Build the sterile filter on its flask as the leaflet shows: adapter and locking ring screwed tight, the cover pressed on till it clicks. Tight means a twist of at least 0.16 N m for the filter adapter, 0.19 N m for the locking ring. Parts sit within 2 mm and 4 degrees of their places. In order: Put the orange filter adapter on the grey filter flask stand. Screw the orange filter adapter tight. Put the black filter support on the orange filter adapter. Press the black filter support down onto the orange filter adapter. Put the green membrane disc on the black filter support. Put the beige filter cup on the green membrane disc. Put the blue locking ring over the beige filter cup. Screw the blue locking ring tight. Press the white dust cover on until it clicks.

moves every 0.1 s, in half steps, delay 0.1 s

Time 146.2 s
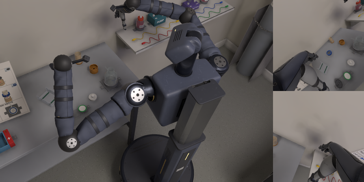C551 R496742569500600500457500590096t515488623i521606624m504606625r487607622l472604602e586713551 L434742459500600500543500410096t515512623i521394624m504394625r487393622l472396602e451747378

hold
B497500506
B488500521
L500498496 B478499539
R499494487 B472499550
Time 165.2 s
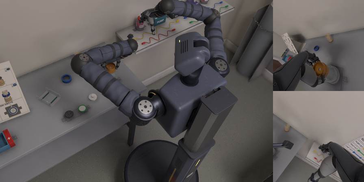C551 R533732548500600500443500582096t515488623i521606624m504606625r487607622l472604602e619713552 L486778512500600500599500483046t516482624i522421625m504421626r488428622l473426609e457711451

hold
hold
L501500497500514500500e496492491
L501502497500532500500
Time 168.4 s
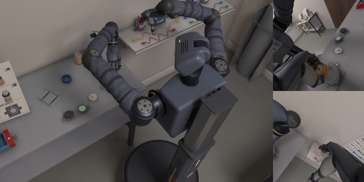C551 R533732548500600500443500582096t515488623i521606624m504606625r487607622l472604602e619713552 L485779512500600500488500599046t515482624i520422626m504422625r488428622l473426609e466717465

hold
hold
hold
L503500501500496500500t499487498i500507499m501506498
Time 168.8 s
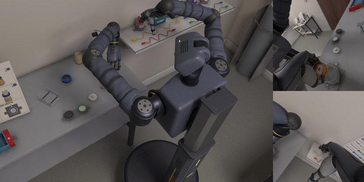C551 R533732548500600500443500582096t515488623i521606624m504606625r487607622l472604602e619713552 L485779512500600500494500600046t515482624i520421626m504422625r488428622l473426609e467717465

L503500501500488500500t500498500i500501500m500501500
L503502501500472500500t500501500i500499500m500499500r500499500l500499500
L500502500500452500500t500503500i499498500m500498500r500497500l500497500
L500502500500424500500t500504500i499497500m500497500r500495500l500495500e476508478
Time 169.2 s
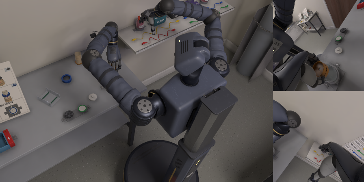C551 R533732548500600500443500582096t515488623i521606624m504606625r487607622l472604602e619713552 L485779512500600500479500598049t516484624i521420626m504420625r488428622l473426609e466717465

L497500499501398502500t500507500i500495500m500494500r500491500l500491500
L497500497502386499500i500495500r500490500e448498437
L498500496502384499500t500503500i501497500m500498500
L498498496500384500500i500501500l500496500e445492412
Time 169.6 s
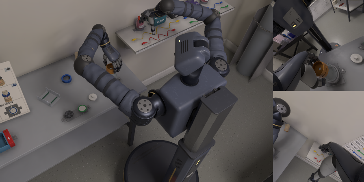C551 R533732548500600500443500582096t515488623i521606624m504606625r487607622l472604602e619713552 L485780512499600500418499557061t515490624i520414626m504415625r488418622l473417609e458719456

L501496497501384497500m500501500
L501498497501384497500i500502500e457480401
L500498496502386499500
L501498497502392499500e484456420
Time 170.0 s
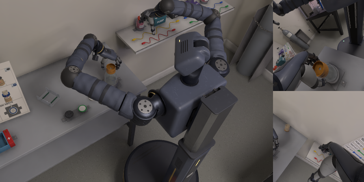C551 R533732548500600500443500582096t515488623i521606624m504606625r487607622l472604602e619713552 L485780512499600499403499474060t515490624i521416626m504416625r488416622l473414609e448716437

L504498498502400499500
L504498498502420499500e513432462
L504498498502446499500
L502498499500460500500
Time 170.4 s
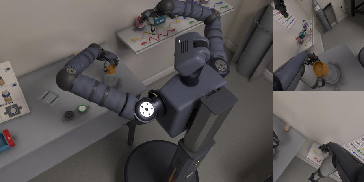C551 R533732548500600500443500582096t515488623i521606624m504606625r487607622l472604602e619713552 L485780512500600500440500420060t515490624i521416626m504416625r488416622l473414609e447704423

L500500500500466500500
L500500500500466500500
L502500499500466500500
L502498499501466502500e537446517
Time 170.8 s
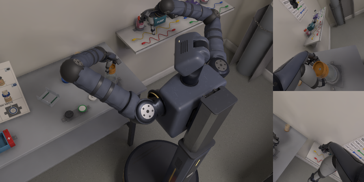C551 R533732548500600500443500582096t515488623i521606624m504606625r487607622l472604602e619713552 L485780512501600500463500407060t515490624i521416626m504416625r488416622l473414609e453692424

L502500499501466502500e521472509
L500500500500464500500e509488505
L500500500499462498500e496504502
L500500500500462500500e483522496
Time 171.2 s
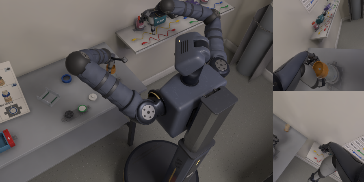C551 R533732548500600500443500582096t515488623i521606624m504606625r487607622l472604602e619713552 L485780511500600500488500401060t515490624i521416626m504416625r488416622l473414609e458685427

L500500500500464500500e476536495
L501498502500464500500e478538498
L501500502500446500500e483538516
L500500500500420500500
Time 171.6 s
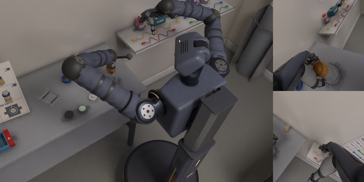C551 R533732548500600500443500582096t515488623i521606624m504606625r487607622l472604602e619713552 L485780512500600500518500402060t515490624i521416626m504416625r488416622l473414609e454691426

L501500502500402500500e530492572
L503500503500392500500
L505500502500394500500e558486593
L503500501498410501500
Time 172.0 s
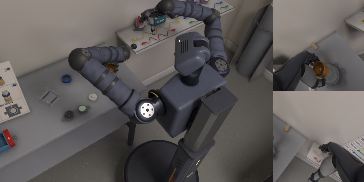C551 R533732548500600500443500582096t515488623i521606624m504606625r487607622l472604602e619713552 L486780512501600501579500439060t515490624i521416626m504416625r488416622l473414609e458692439

L500500500498432501500
L500502500498454501500
L502500499498474501500
L502500499
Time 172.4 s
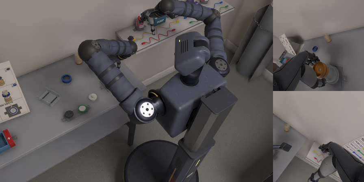C551 R533732548500600500443500582096t515488623i521606624m504606625r487607622l472604602e619713552 L486780512500600500598500481060t515490624i521416626m504416625r488416622l473414609e466692452

L500500500500498500500
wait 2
L500500500500502500500t500493500i500506500m500507500r500507500l500506500
L500500500500506500500t500498500i500499500m500501500r500505500l500505500
L500500500500510500500t500492500i500502500m500502500r500505500l500505500
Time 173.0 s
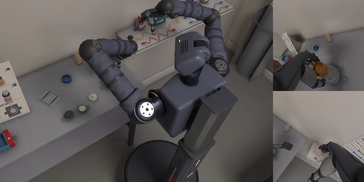C551 R533732548500600500443500582096t515488623i521606624m504606625r487607622l472604602e619713552 L486780512500600500598500483057t515489624i521417626m504417625r488417622l473415609e467692453

L501500497500514500500t500487498i500506499m500502499r500502500l500502500
L499500498500528500500t501478497i500512499m500507499r500503500l500503500e492492480
L500500500500548500500t501480496i500512498
L497500499500576500500t501480496i500512498m500507499r500503500l500503500
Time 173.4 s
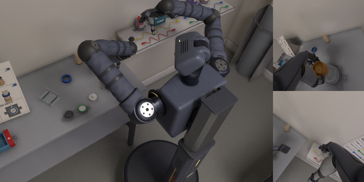C551 R533732548500600500443500582096t515488623i521606624m504606625r487607622l472604602e619713552 L486780512500600500595500470047t516482624i521420625m504420625r488422622l473421609e465691450

L497500499499600498500t501480496i500513499m500508499r500503500l500503500e432528413
L497500497500608500500i500512499
L497502497502606499500
L497502499502590499500t500479495
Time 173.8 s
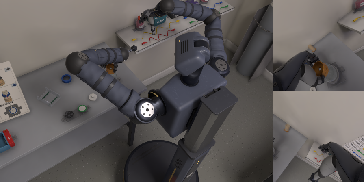C551 R533732548500600500443500582096t515488623i521606624m504606625r487607622l472604602e619713552 L486780512500600499555500417046t516482624i521421626m504421625r488426622l473424609e454696434

L498502501500574500500
L498502501499566498500e495498472
L498502501499562498500
L498502501500558500500e485528485
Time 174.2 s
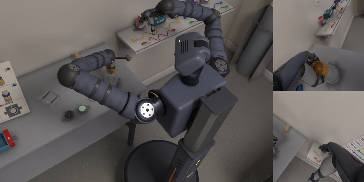C551 R533732548500600500443500582096t515488623i521606624m504606625r487607622l472604602e619713552 L486780511500600500498500400046t516481624i521421626m504421625r488426622l472424609e449698423

L498500501500554500500e472564484
L498500501499554498500e471582488
L499502503499560498500e476590499
L499502503500570500500e483602516
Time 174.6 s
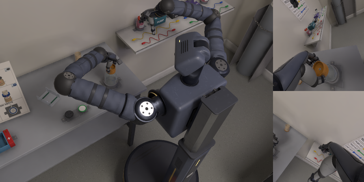C551 R533732548500600500443500582096t515488623i521606624m504606625r487607622l472604602e619713552 L485780511500600500458500409046t516482624i521421626m504421625r488426622l472424609e445709419

L498502501500580500500e492598529
L498502501498590501500
L499502503498604501500
L499502503498612501500
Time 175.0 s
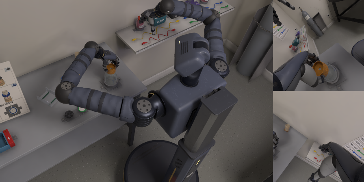C551 R533732548500600500443500582096t515488623i521606624m504606625r487607622l472604602e619714551 L485780512500600501415500448046t516481624i522420626m504421625r488426622l472424609e443727425

L499502503498614501500
L502502504498614501500e549494603
L502502504499616503500
L503502501499616503500e557480587
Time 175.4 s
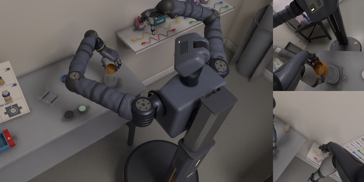C551 R533732548500600500443500582096t515488623i521606624m504606625r487607622l472604602e619713552 L485780512501600501404501529046t516481624i522420626m504421626r488426622l472424609e450731446

L503502503499614503500e560454577
L503502503497606503500e558436563
L503502501500590504500t499480496i499513498m501507498e543452543
L502500499500568504500e530468525
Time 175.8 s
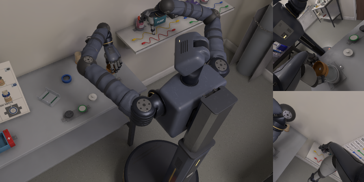C551 R533732548500600500443500582096t515488623i521606624m504606625r487607622l472604602e619713552 L485780513502600500457500590046t516481624i522420626m504421625r488426622l472424609e462722462

L502500499499546503500e521474515
L500500500499528503500
hold
L502500499
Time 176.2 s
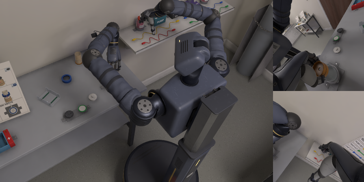C551 R533732548500600500443500582096t515488623i521606624m504606625r487607622l472604602e619713552 L485780513501600500493500600046t515482624i521421625m504421625r488426622l472424609e467717465

hold
hold
L500500500500496500500t500489498i499506499m501504499
L500500500500490500500t501500500i500501500m500501500e499498498
L500500500500474500500t500502500i500499500m500499500r500498500l500498500e496498495
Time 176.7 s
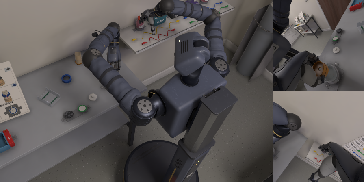C551 R533732548500600500443500582096t515488623i521606624m504606625r487607622l472604602e619713552 L485780513500600500493500600046t515482624i521421625m504421625r488426622l472424609e467717465

L500500500500454500500t500503500i500497500m500497500r500497500l500497500
L499502498502424499500t500503500i500496500m500496500r500495500l500495500e472508475
L497502499502398499500t500507500i500495500m500495500r500491500l500492500
L497500497500386500500t500506500m500498500l500493500e449502439
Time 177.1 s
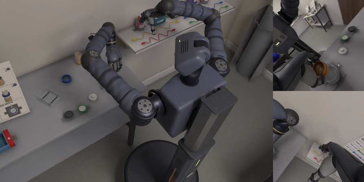C551 R533732548500600500443500582096t515488623i521606624m504606625r487607622l472604602e619713552 L485780513500600500459500591052t515485624i522417625m504418625r488423622l472421609e464718463

L498498496500384500500t500504500i499500500
L498496496502384499500m500501500l500498500e444488411
L498498496502384499500
L500498496502384499500i500501500e457478401
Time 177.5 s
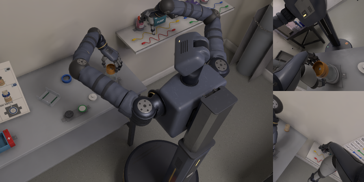C551 R533732548500600500443500582096t515488623i521606624m504606625r487607622l472604602e619713552 L485781512499600500404499528060t515490624i521415625m504416625r488416622l472414609e453717447

L501500497502386499500e470466406
L502498499502392499500
L504498498502398499500e501436439
L504498498504420498500
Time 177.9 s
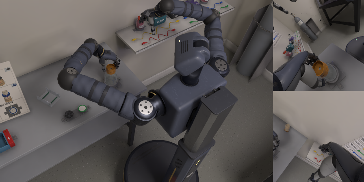C551 R533732548500600500443500582096t515488623i521606624m504606625r487607622l472604602e619713552 L485781512499600499416499446060t515491624i521416625m504416625r488416622l472414609e446711428

L502498499504446498500
L502500499500462500500e527442502
L502500499500466500500
L502498499501466502500
